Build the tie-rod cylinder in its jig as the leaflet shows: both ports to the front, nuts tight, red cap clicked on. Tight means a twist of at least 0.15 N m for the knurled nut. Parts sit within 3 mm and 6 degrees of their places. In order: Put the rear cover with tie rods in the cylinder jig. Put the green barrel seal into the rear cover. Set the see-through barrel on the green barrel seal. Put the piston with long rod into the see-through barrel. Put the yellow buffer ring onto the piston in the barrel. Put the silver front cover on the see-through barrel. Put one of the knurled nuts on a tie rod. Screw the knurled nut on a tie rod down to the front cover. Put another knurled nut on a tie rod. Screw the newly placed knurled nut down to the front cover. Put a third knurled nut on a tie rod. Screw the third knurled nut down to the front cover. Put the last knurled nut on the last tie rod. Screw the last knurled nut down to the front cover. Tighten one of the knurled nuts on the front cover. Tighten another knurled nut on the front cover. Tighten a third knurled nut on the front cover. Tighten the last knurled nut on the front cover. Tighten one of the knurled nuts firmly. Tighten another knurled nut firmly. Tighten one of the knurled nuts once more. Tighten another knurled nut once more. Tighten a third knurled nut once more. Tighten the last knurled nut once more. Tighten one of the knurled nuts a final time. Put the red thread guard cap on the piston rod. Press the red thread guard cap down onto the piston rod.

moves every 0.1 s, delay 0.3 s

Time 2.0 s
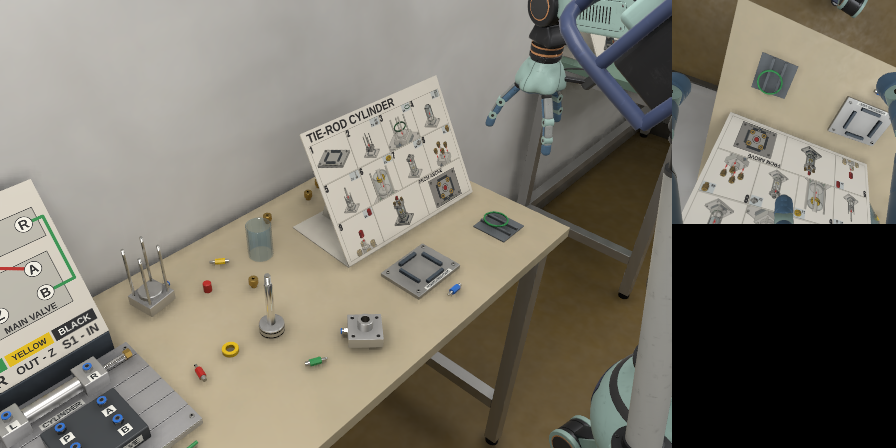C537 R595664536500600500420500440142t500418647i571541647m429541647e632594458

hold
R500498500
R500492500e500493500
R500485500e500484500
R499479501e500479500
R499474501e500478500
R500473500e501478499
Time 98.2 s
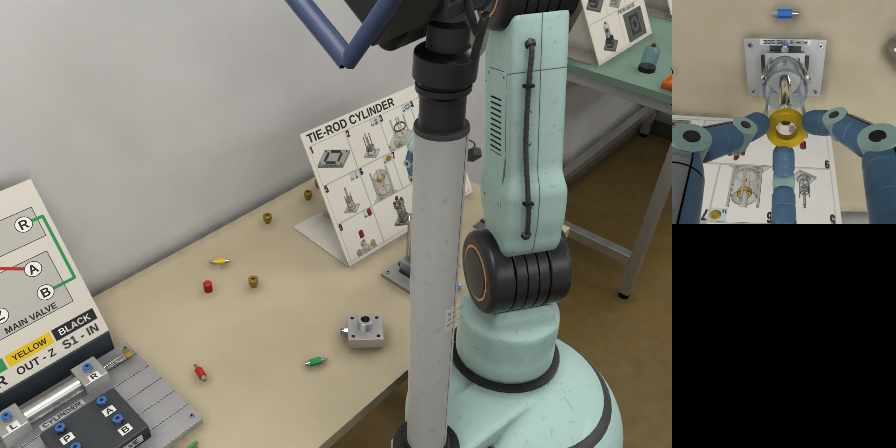C537 R541681506500600500404500473025t500479646i521512646m485508646e552563440

R500513500500501500500
R500512500
R500512500
R500511500i490493495m508497497
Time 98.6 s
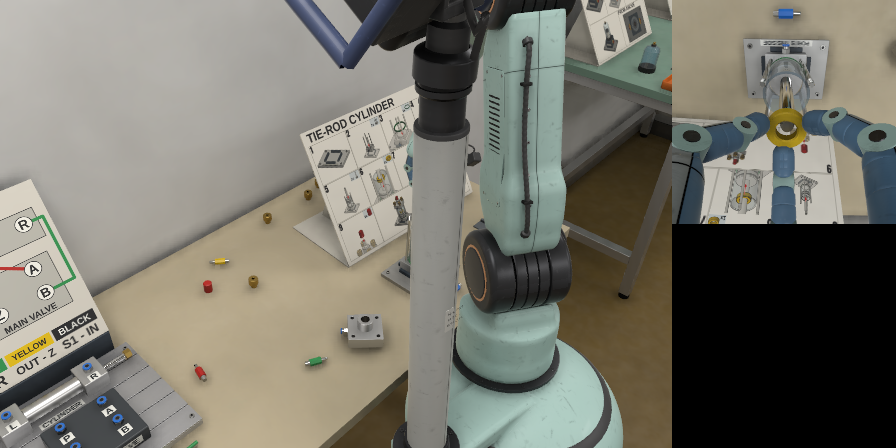C537 R541685507500600500404500473025t500479646i521512646m485508646e551564443

R500511500
R500516500
R500521499
R500520500
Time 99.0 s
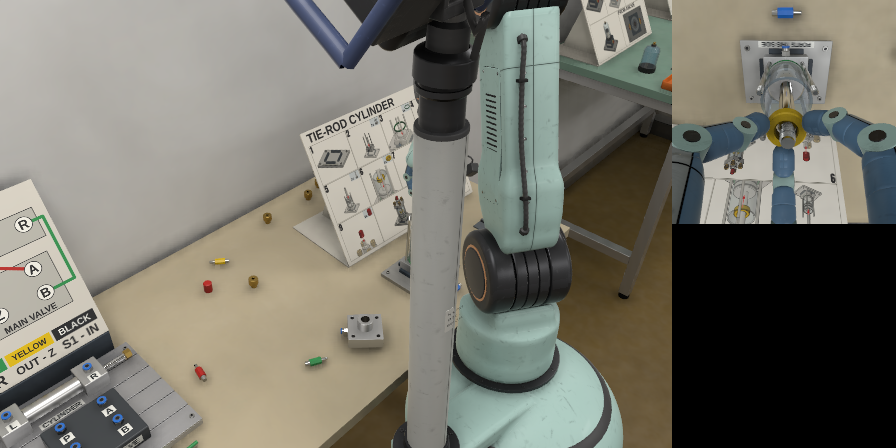C537 R541691507500600500404500474025t500479646i521512646m485508646e551565447

R500515500
R500509500
hold
hold
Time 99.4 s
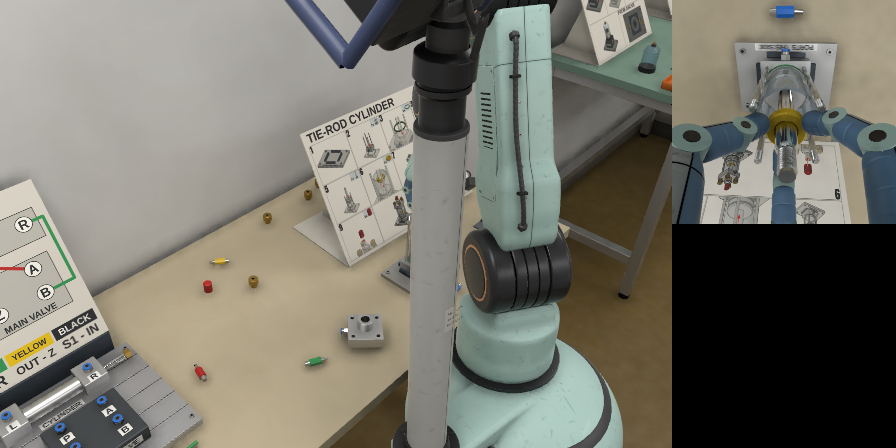C537 R541698507500600500404500474025t500479646i521512646m485508646e549567454

hold
Rt500504498i495497498m504498498
Rt500499500i499500500m501500500
Rt500498500i502501500m498501500
Rt500496500i503502500m496502500
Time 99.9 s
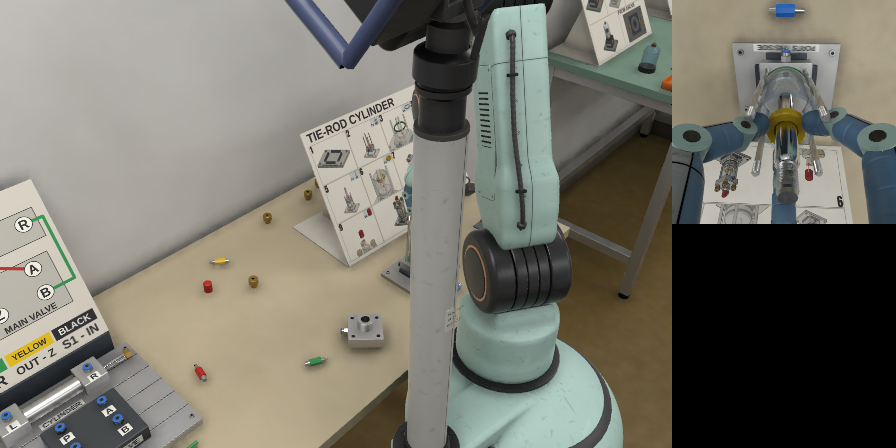C537 R541699507500600500404500474025t500479646i521512646m485508646e549568454

Rt500492500i507504500m489506500
Rt500494500i506503500m490506500
Ri501500500m493504500
hold
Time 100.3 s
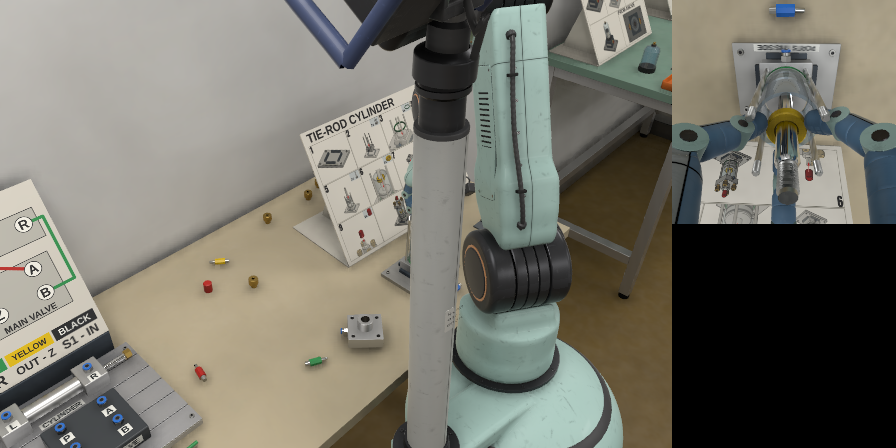C537 R541699507500600500404500474032t500475646i524514646m482510646e549568454

R500495500i498499500
R500487500
R500480500
R500475500
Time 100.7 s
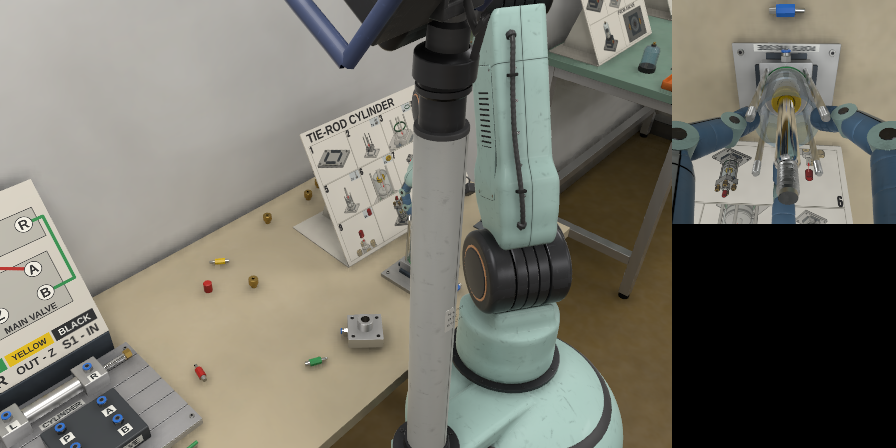C537 R541699507500600500404500474044t500470646i526515646m474515646e549567454

R500473500
R500473501
R498476497499501500500t500496500i503502500m497502500
R493482491499503500500
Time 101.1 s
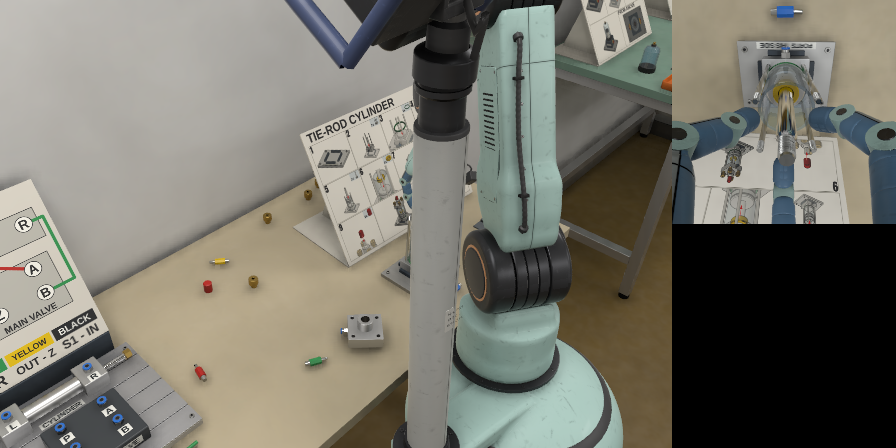C537 R541688507500600501404500474043t500470646i526515646m474515647e551564445

R485488482500506500500i503502500
R476492471500509500500
R470496463500511500500t500499500
R467499460499512500500
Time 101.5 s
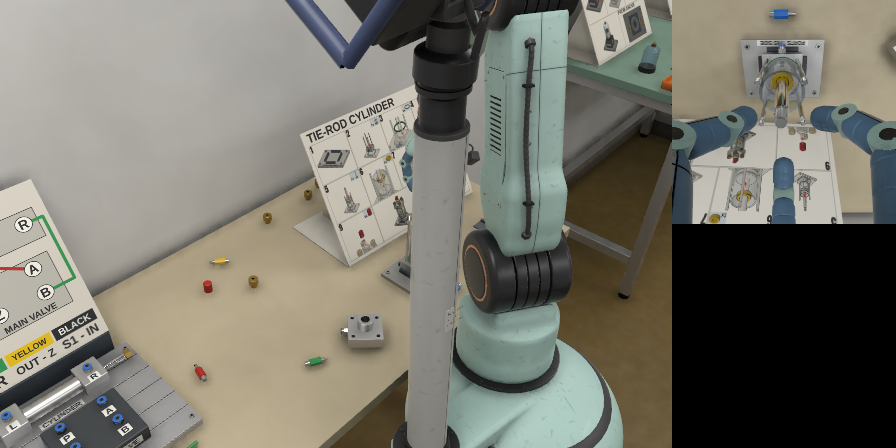C537 R539681504500600500403500477049t500467646i528516646m472516647e552562437

R466501458499512501500
R466503457499512501500
R467506457499512501500
R467511458499513501500
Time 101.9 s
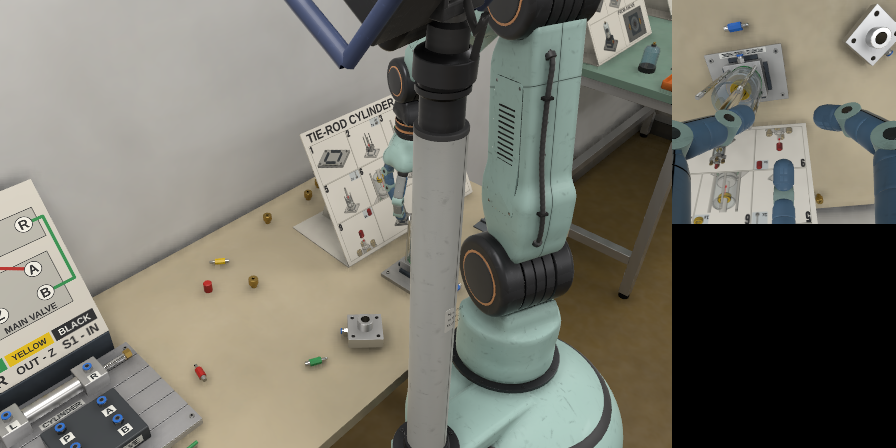C537 R526679488501600500400501493051t500466646i529517647m471517647e554561426

R467516459499513501500
R468520460499512501500
R469524460499512501500
R471527462499513501500
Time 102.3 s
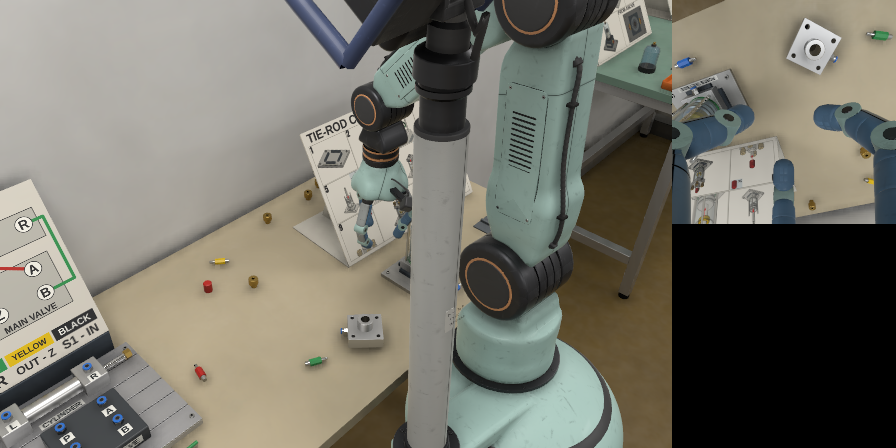C537 R512682470501600501401501512052t500466646i529517647m471517647e555561424

R472531465499513501500
R473534467499512501500
R474535469499512502500
R477532472499511502500
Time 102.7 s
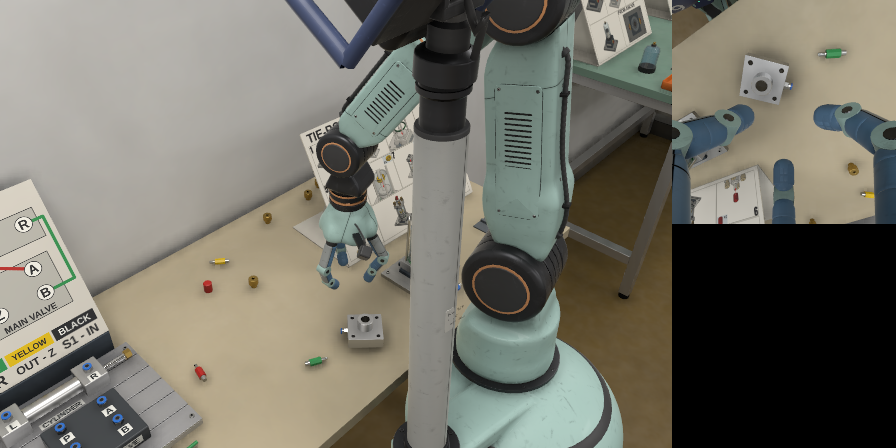C537 R499693453501600501405501530052t500466646i529517647m471517647e544562430

R483525478499508501500
R488517485499506501500
R493510492
hold
